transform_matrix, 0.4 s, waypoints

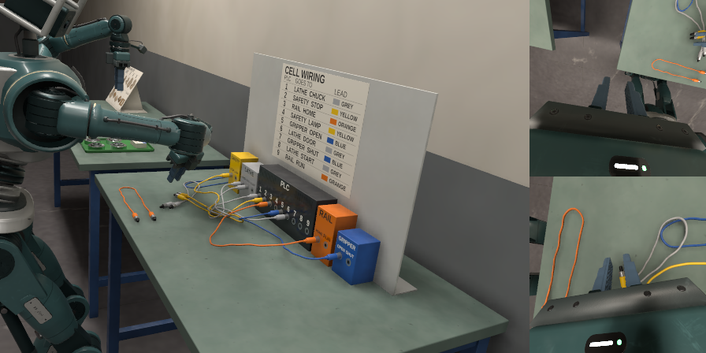R 452 80 65, -19 45 -87, 92 40 0, 20. L 328 360 314, 0 0 -100, 0 -100 0, 28. Base. Camera -56 -1381 572, 48 83 -29, 88 -47 11
right matrix: -0.352 0.916 -0.193 0.452 0.798 0.401 0.449 0.080 0.489 0.004 -0.872 0.065; gripper: 0.020
left matrix: 1.000 -0.002 0.002 0.328 -0.002 -1.000 -0.002 0.360 0.002 0.002 -1.000 0.314; gripper: 0.028
base: 0.000 0.000 0.000

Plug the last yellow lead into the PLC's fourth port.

right matrix: -0.351 0.916 -0.194 0.446 0.798 0.401 0.450 0.090 0.490 0.003 -0.872 0.021
